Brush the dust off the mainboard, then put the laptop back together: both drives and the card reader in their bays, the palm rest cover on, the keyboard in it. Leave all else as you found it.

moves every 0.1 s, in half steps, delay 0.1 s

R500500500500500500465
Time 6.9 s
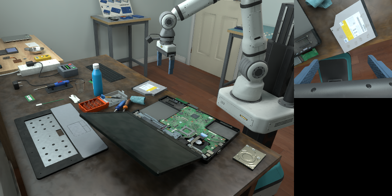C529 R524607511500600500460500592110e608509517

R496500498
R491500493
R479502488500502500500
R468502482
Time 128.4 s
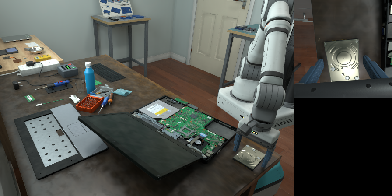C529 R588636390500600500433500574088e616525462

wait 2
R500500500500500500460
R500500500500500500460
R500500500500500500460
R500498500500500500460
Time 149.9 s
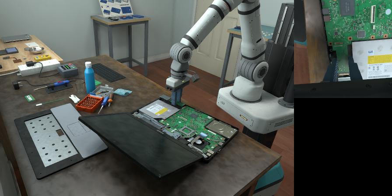C529 R535631469500600501431501428023e600514501

R502506500
R500506500
R500504500
R500504500
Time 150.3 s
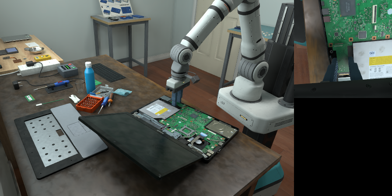C529 R535632469500600501430501428023e600514500

R500506500
R500508500
R500508500
R500500500500500500500
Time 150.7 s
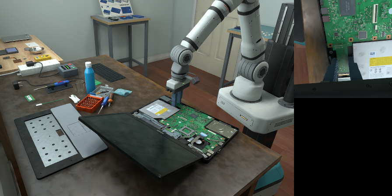C529 R535633469500600501430500428023e599514500

hold
hold
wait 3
R500500500498500500500
R502500498
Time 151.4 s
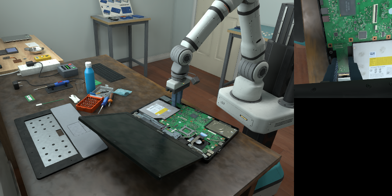C529 R535633469500600501430500428023e599514500

R504500498498502498500
hold
R500500500
R500502500
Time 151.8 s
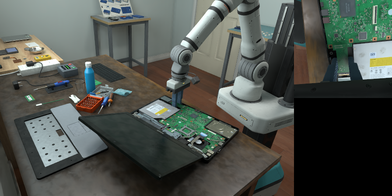C529 R536633469501600500430500429023e599514500

hold
R500502500
hold
R500504500
hold
R500500500500500500500
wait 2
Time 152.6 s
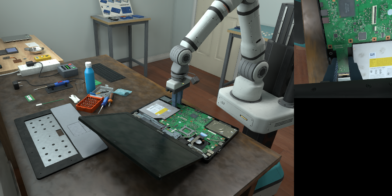C529 R535633468501600499430500429023e599515500

hold
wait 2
R502498502504498502515
R502498502504498504504
hold
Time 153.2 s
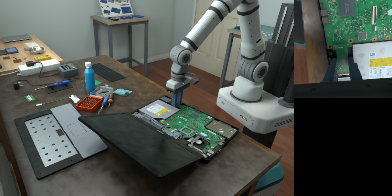C529 R536633469500600500430500429027e599514500

R500498502
hold
hold
hold
hold
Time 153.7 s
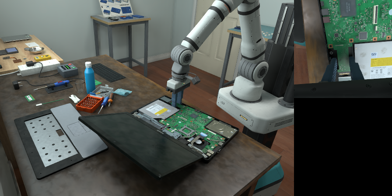C529 R536633469499600501430500428027e600514500

hold
R500498500
R500494500
R500492500
R500488500
R498484500
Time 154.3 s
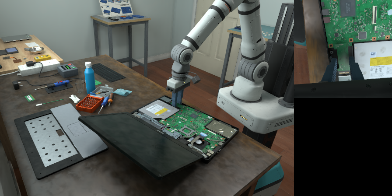C529 R536631469499600501430500428027e601514501

R496482502
R493478505
R493476507
R491474509
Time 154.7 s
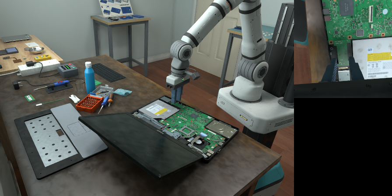C529 R534627470499600501430500428027e602513502

R489474509
R491476507
R495480506
R495486506
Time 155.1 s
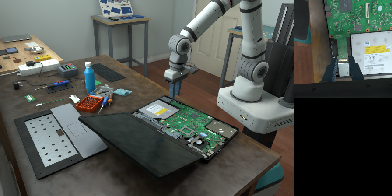C529 R533622471499600501430500428027e604512504

R496490504
hold
hold
hold
R507500495500500500485
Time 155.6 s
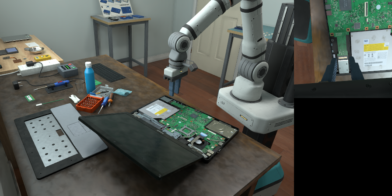C529 R532620472499600501430500428027e604512504

R513500487
R524502478
R531506469
R539506458
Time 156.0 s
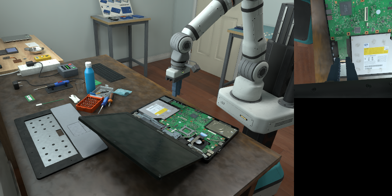C529 R536621468499600501430500428012e606511503

R544504450
R546504449
R548504449
R548506447500498498500
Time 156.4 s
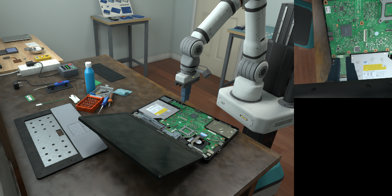C529 R545622458499600501430500428012e610511500

R546506445
R546508447
R548508449
R548506449
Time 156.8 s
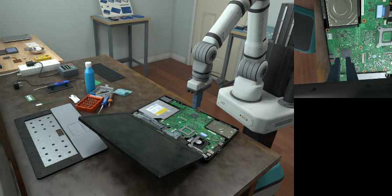C529 R555624446500600501431501428012e612511496

R548506447
R546508449
R543510452
R537512460
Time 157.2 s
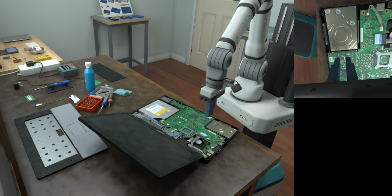C529 R566625435500600501431501428012e614512491

R529512469
R522516478
R518518484
R513516487
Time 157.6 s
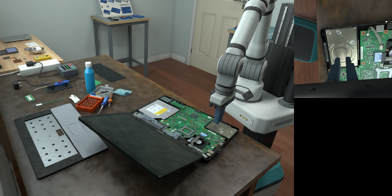C529 R572629429500600501431501428012e615513487

R509514491
R507510495
R504506496
hold
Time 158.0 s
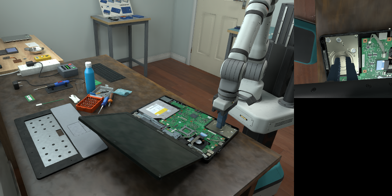C529 R574631427500600501431501428012e614514486

hold
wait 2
R500502500
R500504500
R500506500
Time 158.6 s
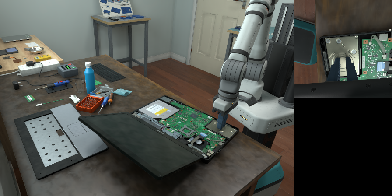C529 R574632427500600501431501428012e614514485

hold
R500504500
R502504500
R502506500
R502508500
R500510500
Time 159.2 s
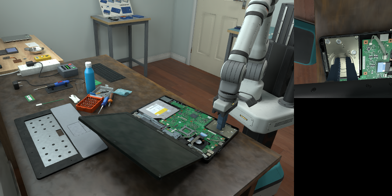C529 R574632427500600500431500428012e614514485

R500500500500500500500
hold
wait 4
R502502500
R502504500498500498500
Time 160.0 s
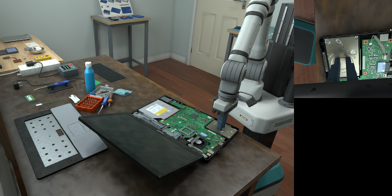C529 R574632427500600500431500428012e614514485

R502506500
R500508500
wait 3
R500508502
hold
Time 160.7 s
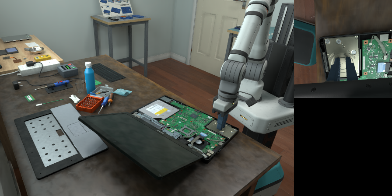C529 R574632427500600500431500428012e614514485

hold
R498508504
hold
R498508504
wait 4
R498508504
R495508506
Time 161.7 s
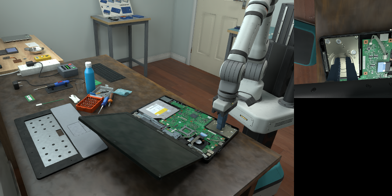C529 R574632427501600499431500428012e614514486

hold
R495508506
hold
hold
R495510506
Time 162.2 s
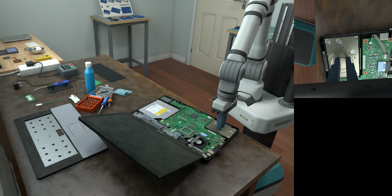C529 R573632427501600499431500428012e614514486

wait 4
R495506506
R496504504502498500500
R496500504
R496492504502500502500
